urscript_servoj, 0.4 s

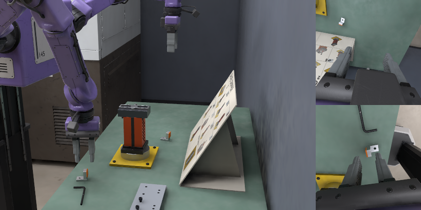R joints 127 21 20 133 76 33 153, 327 -184 77, 0 0 -100, -94 -35 0, 32. L joints 144 66 44 108 76 108 7, 461 337 330, 0 -1 -100, -12 99 -1, 72. Torso joints 823. Base. Camera 838 -1147 593, -27 91 -31, 96 28 0
servoj([2.2212, 0.3738, 0.3405, 2.3246, 1.3208, 0.5731, 2.6779]) # right
rq_move(167) # right
servoj([2.5073, 1.1493, 0.7704, 1.8932, 1.3242, 1.8796, 0.1180]) # left
rq_move(61) # left
set_torso([0.823])
set_base([0.000, 0.000, 0.0000])

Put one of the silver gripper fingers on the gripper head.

servoj([2.1974, 0.3681, 0.3391, 2.3170, 1.2831, 0.5684, 2.7135]) # right
servoj([2.5096, 1.1515, 0.7700, 1.8961, 1.3226, 1.8809, 0.1187]) # left
